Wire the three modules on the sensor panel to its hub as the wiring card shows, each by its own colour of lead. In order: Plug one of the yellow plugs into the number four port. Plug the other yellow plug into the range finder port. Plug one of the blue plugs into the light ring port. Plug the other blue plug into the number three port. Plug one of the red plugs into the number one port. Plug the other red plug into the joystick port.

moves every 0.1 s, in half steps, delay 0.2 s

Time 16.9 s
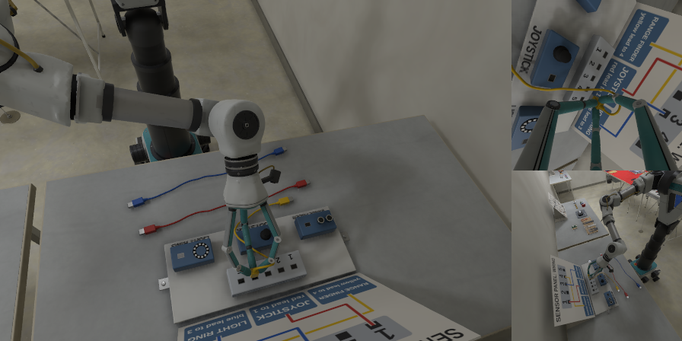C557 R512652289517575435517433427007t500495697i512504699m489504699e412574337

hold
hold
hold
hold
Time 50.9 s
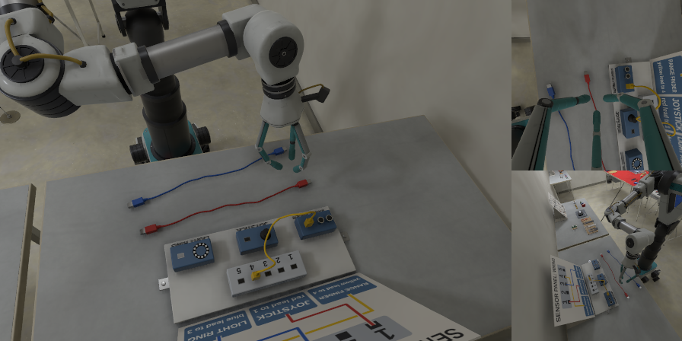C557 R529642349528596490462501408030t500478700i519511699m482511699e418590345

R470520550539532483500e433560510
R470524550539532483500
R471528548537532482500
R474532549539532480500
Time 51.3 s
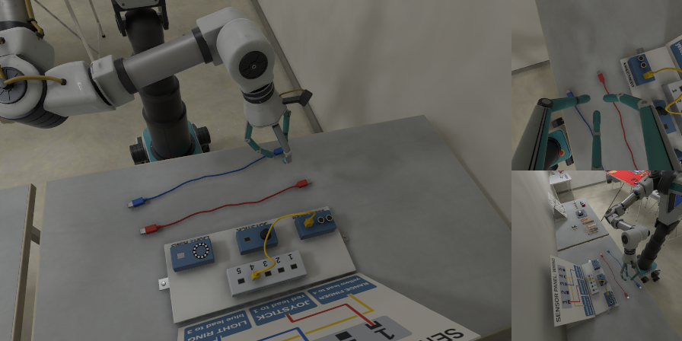C557 R525644358536593505448524418030t500478700i519511699m482511699e408600346

R476536547539532480500
R478540544540530482500
R483546543539530483500
R487550539537530482500
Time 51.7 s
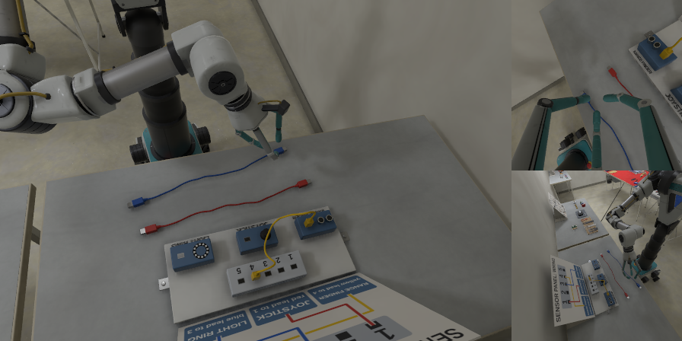C557 R521649366548586517439546435030t500478700i519511699m482511699e397611351

R493556534537532482500
R497556530537530482500
R502548520532526484500
R504536513522520488500e466532537
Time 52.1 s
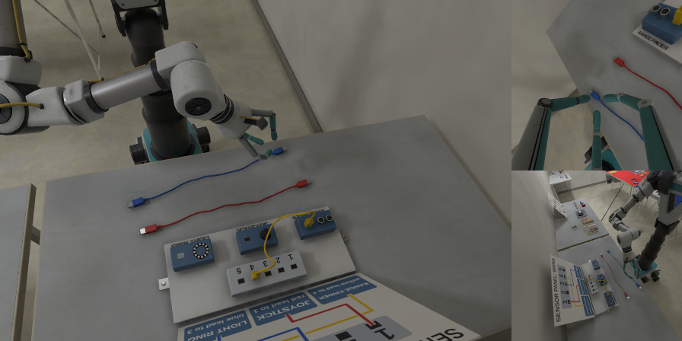C557 R520657372559577525436563457030t500478700i519511699m482511699e387622361

R504520507513512493500
hold
hold
hold
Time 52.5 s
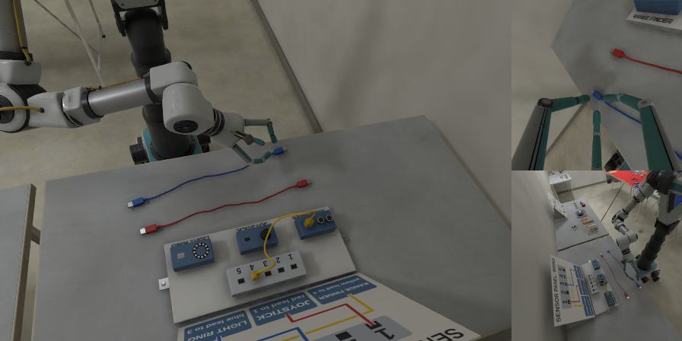C557 R521662374566570528436572473030t500479700i519511699m482511699e383626365

hold
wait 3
R519518509500494500500
R539536516499490501500
R550550522
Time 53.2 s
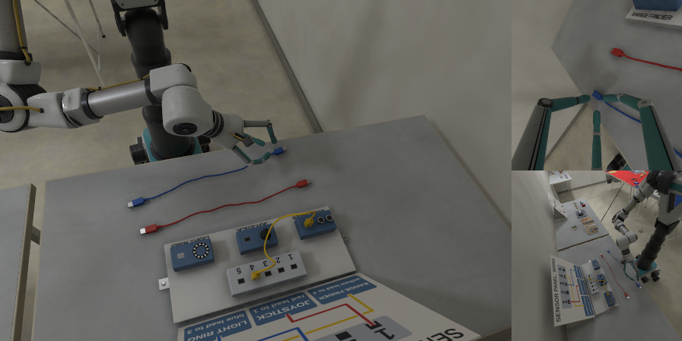C557 R521662374566569528436572473030t500479700i519511699m482511699e383627365

R551550523
R533540518
R518528511499500499500
hold
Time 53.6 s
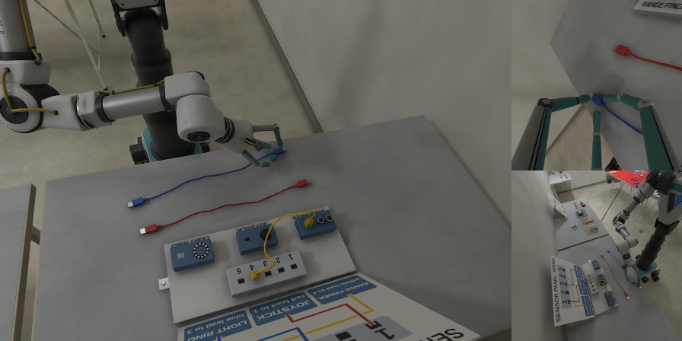C557 R528669377565570531437572470030t500479700i519511699m482511699e391628367

hold
Ri501503501m499504501
Rt500503500i499502501m502503501
Rt500506500i497501501m504501501
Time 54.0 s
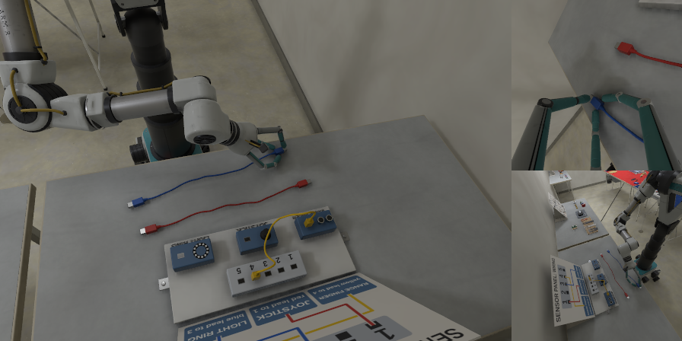C557 R529671377566569530438572470027t500478700i518507698m482507698e391629368

hold
Rt500506500i496501501m504501501
R500504503t500506500i496501501m504501501
Rt500506500i496501501m504500501
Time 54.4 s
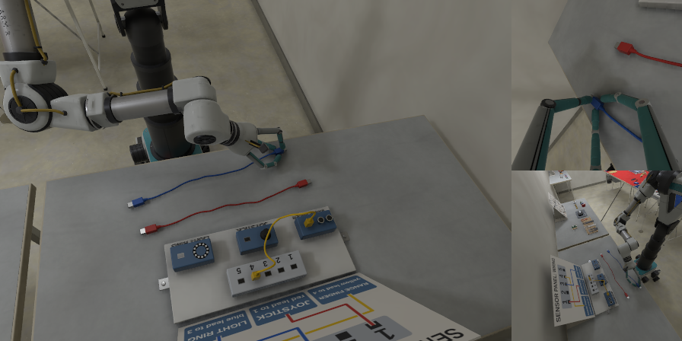C557 R529671377566569530438572470019t500484700i515506699m486505699e391629368

Rt500506500i500503501m500503501
Rt500505498i493499498m507499498
Rt500511495i484494494m516494494
Rt500517492i476488489m525488489
R500502503t500517493i475488489m525488489
R500494503
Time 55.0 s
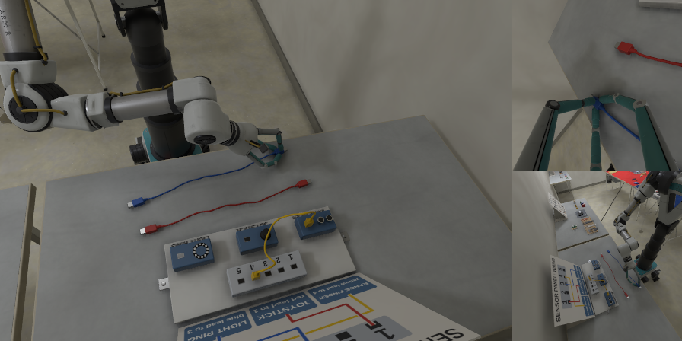C557 R529671378566569530438572470009t500492698i512504699m489504699e391629368

R499484501i475489489
R499466501t500514495m525489489
R499450501t500512495m525489488
R501444501
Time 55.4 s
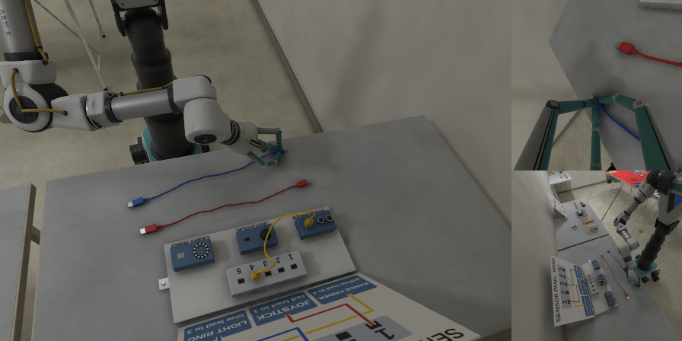C557 R529670378565569530437572470007t500495697i512504699m489504699e391629368

R500452503t500511496i474489489m526489488
R500468503e502486485
hold
hold
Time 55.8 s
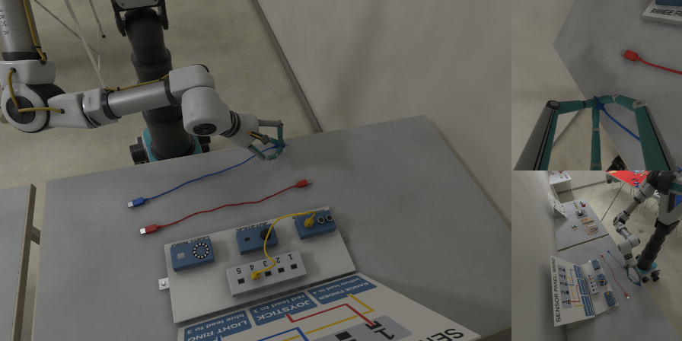C557 R529662378565569530437572470007t500495697i512504699m489504699e392627366

Ri473490488m527490488
hold
hold
R500484500494494503500
R497468494487488507500t500510497i473491488m527490488
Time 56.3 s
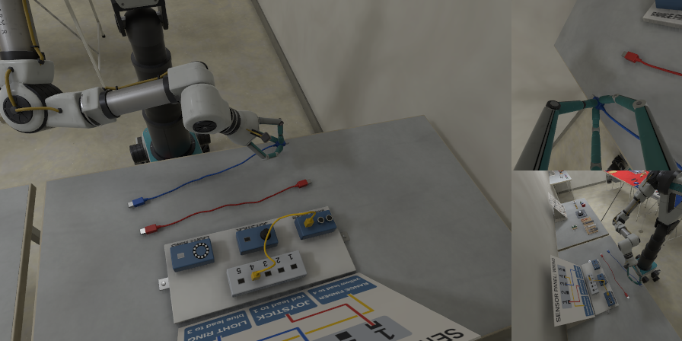C557 R529662378565569530437572470007t500495697i512505699m489504699e392626365

R488452481477482510500
R479444468470476514500
R469444455465474516500t500509497m527491488
R464448446464470517500
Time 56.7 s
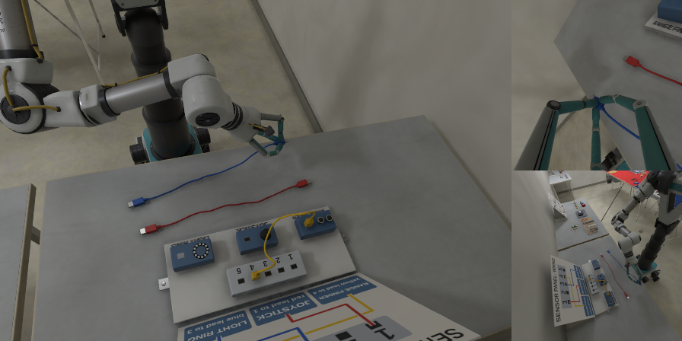C557 R527657375560575528437566459007t500495697i512505699m489504699e394621360

R460456445461470517500
R458460443461470517500i473492489m527492488
R457464442461470517500
R457468439463470518500
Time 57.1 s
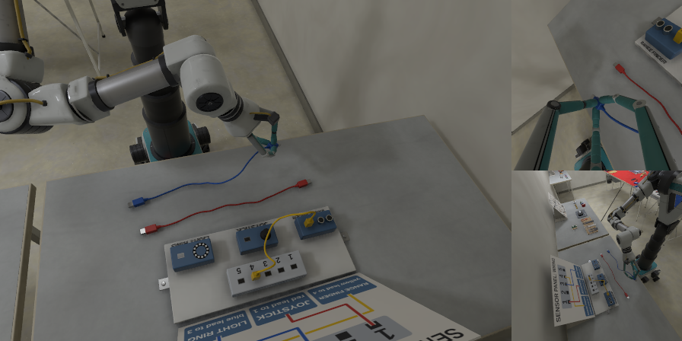C557 R520650366549585520440550437007t500495697i512505699m489505699e396611351

R456472437463470518500e496434457
R454476439463470518500e493438460
R454478439463470516500t500508497m528492487e490442466
R453480440463472518500e487448471
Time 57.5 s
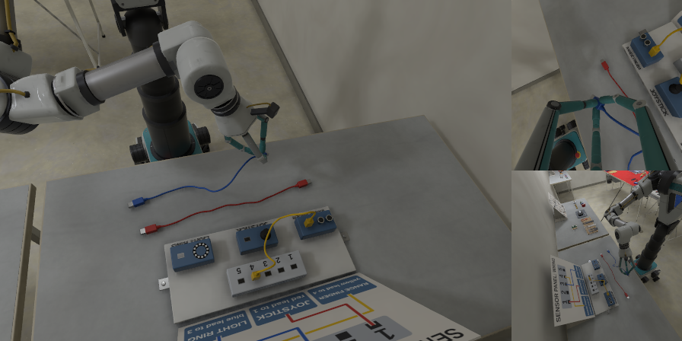C557 R513646355538592509448530420007t500496697i512505699m489505699e395601344

R454482439461472517500i472492488e484452474
R454484439461472517500
R454488439461470517500t500507498
R451490439463470518500
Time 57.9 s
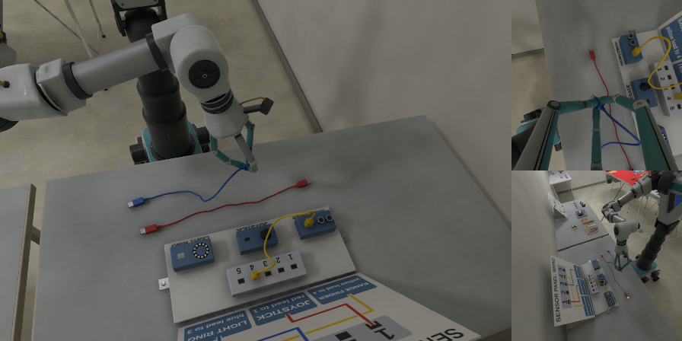C557 R505644344530595495460508409007t500496697i512506699m489505699e393593340

R451490439463470518500
R451494439463472518500
R451496439461472517500t500506498i472493488m529493487
R453498440461470517500e462470489
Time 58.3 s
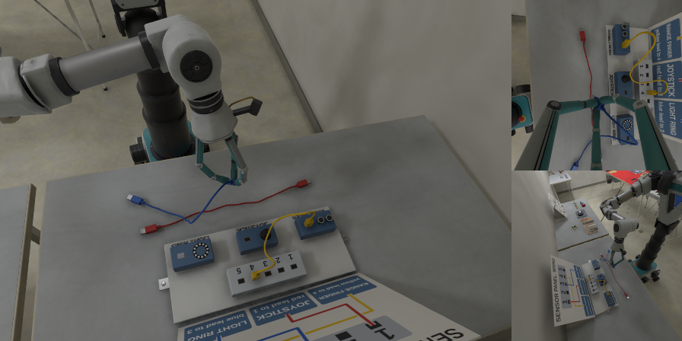C557 R496643333523595480476486404007t500495697i512506699m489505699e390588337

R451500439461470517500e458472490
R450504440461470517500i471492487e455476493
R450508440461472517500e452482495
R450512440463472516500
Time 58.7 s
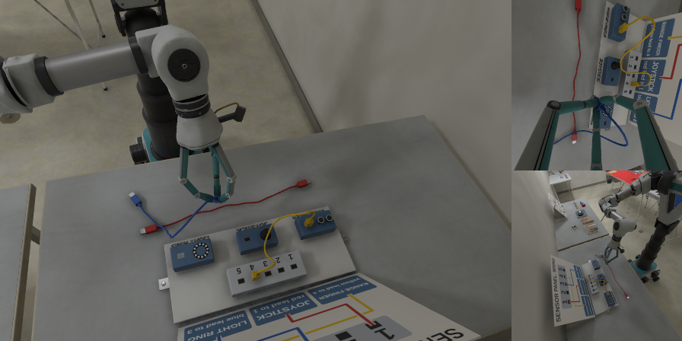C557 R488643322519591464493464407007t500495697i512506699m489505699e384584336

R450516440461472517500i471493487
R450522440464472517500m530493487
R449530439465474516500
R447540437471478513500t500505499
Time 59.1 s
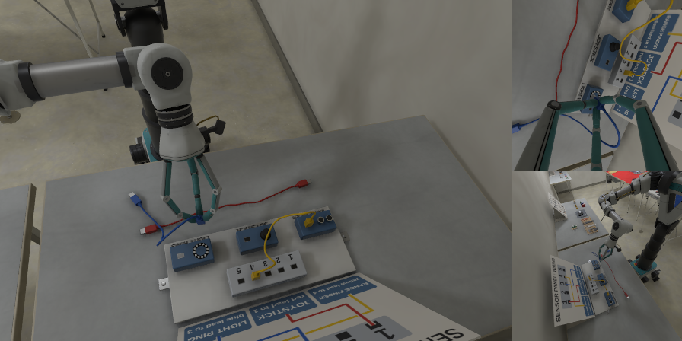C557 R480645311518584449511446416007t500496697i512506699m489506699e377582336

R457544447e450506508
R469542461490492504500e463506507
R482528478t500505498
Ri470493487
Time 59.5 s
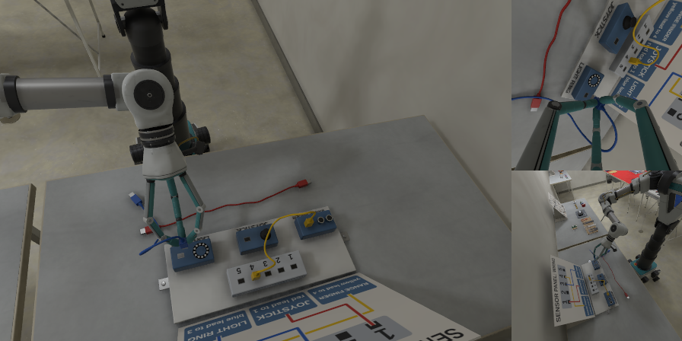C557 R473651301519578441522438425007t500495698i512506699m489506699e369583337

hold
hold
hold
hold
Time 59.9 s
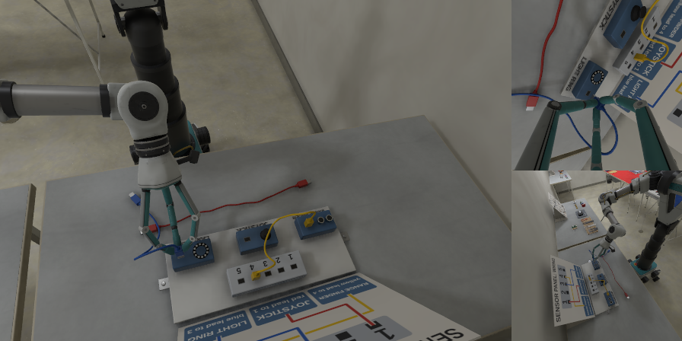C557 R472653300519578440522437425007t500496698i512506699m489506699e368583337

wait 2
R500504503504498502500
R500510503510498502500
R500512503510498502500
R500512503
R500510503
R500512503
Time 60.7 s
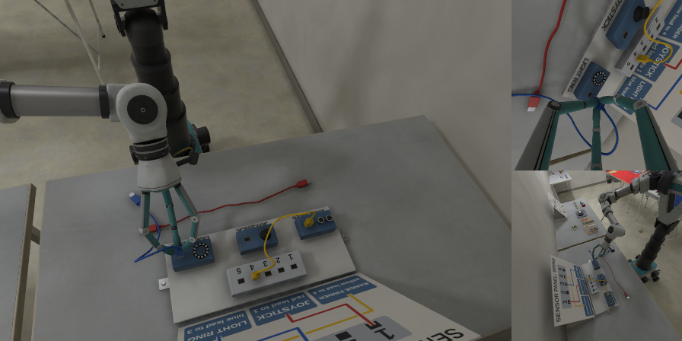C557 R472655300519580444523440423007t500496698i512506699m489506699e368583337

R500510503
R500510503
R500510503
R500512503
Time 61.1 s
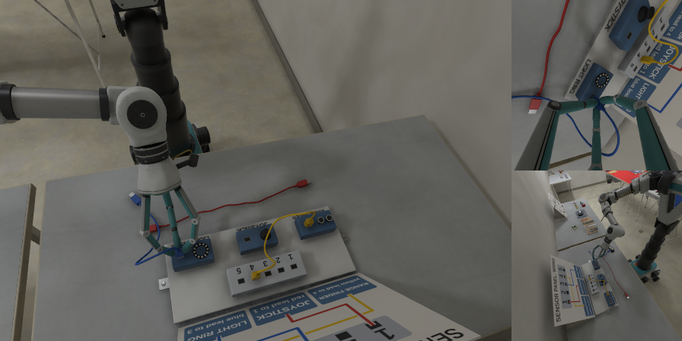C557 R472657300519581444524441423007t500496698i512506699m489506699e368584338

hold
hold
hold
R501510504
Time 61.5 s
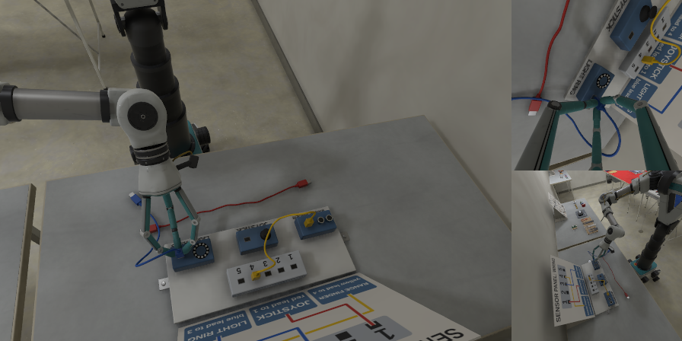C557 R472658300519580444523441423007t500497697i512507699m489507699e368585338

R500512506
R500518506
R498524507
R497526506
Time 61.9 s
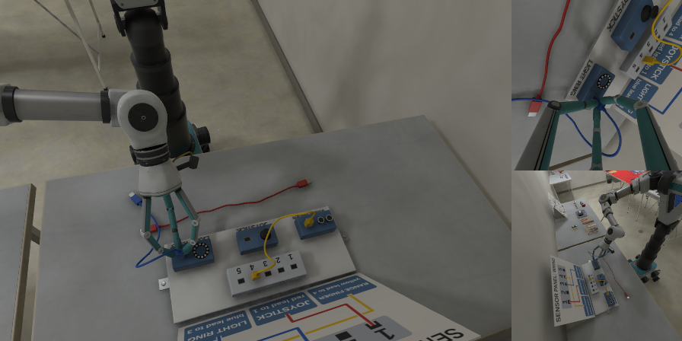C557 R472658300519580444523441423007t500497697i511508699m489507699e368585338

R497528506
R498526504
hold
hold
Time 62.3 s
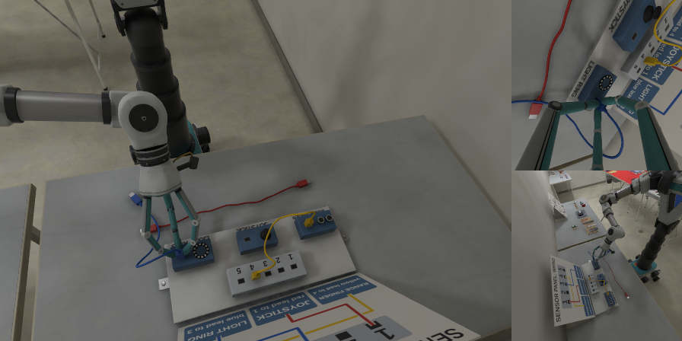C557 R471660301520580443523440423008t500499696i512510698m489509699e368587339

R499506501i471489487
R500496500e499488496
R500492500
R501490499
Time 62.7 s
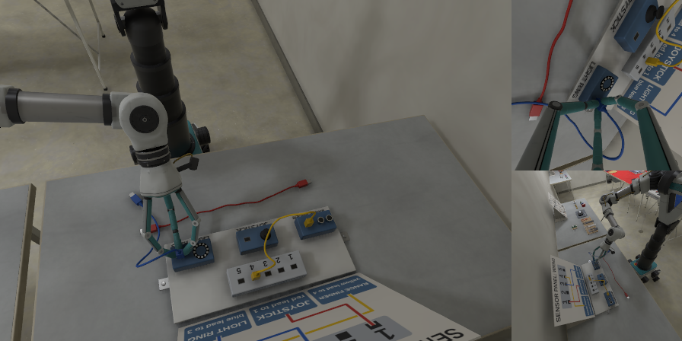C557 R472660301520580443523440423008t500499696i512510698m489509699e368587339

R501490501i470490487
hold
hold
R500494503500500500500
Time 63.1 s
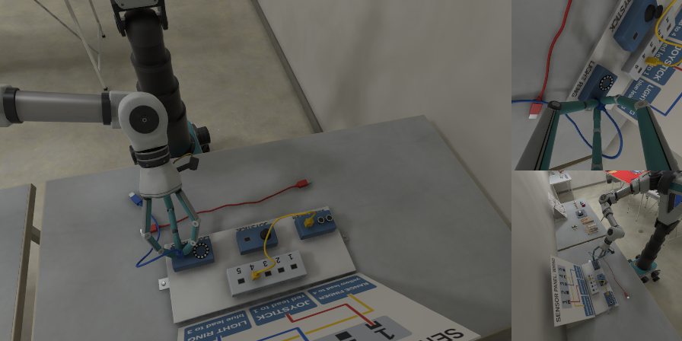C557 R472660300519581444524441423007t500497697i512507698m489507699e368585338

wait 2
R501496501
R501498501t500503499i478493491m522493491
Rt500501500i492498498m508498498
Rt500499500i500501500m500501500
Ri501501500m499501500
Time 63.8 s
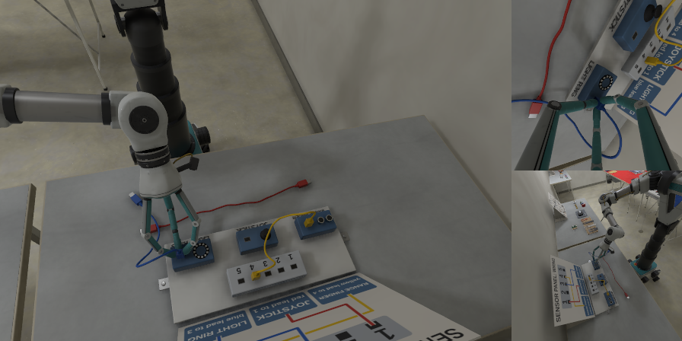C557 R472660300519581444524441423008t500496698i512507698m489506699e368585338

Rt500498500i501501500m499502500
Rt500498500i501502500m499502500
Rt500493501i504503500m497503500
Rt500490501i504503500m496502500
Rm498501500
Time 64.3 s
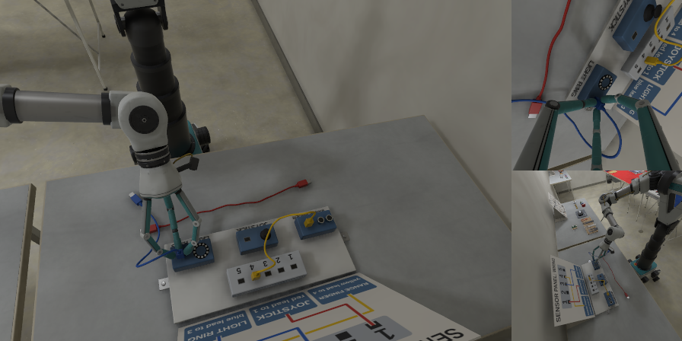C557 R472660300519581444523441423016t500491698i516509699m486509699e368585338

Rt500495500i500500501
R501496504t500498500i498499500
R500488508t500498501
R498476513i498499500
R497462517503498503500
